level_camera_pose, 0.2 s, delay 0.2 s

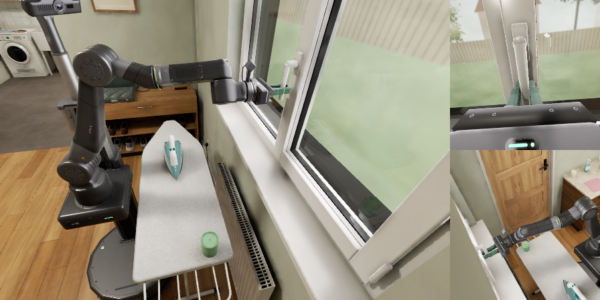R 220 268 697, 96 0 27, 27 1 -96, 17. Camera 1704, 2 62 79, 100 -4 0
R555567424596500527527501404017

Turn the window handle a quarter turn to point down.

R555566425596500528528501404057
